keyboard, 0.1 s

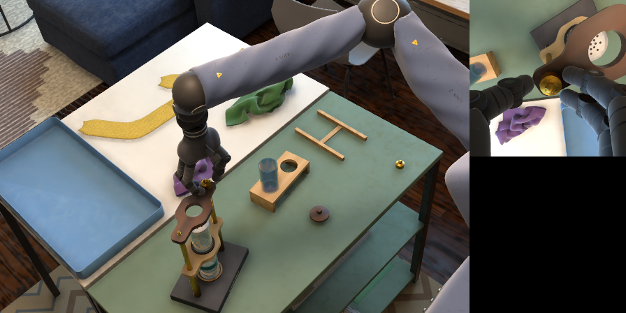R -216 1241 1064, 0 100 0, -84 0 -54, 32, tips 0 -28 177, 15 27 178, -15 27 178. Camera 1576, -8 73 67, 99 11 0

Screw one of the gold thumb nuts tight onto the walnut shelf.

> s1 q11
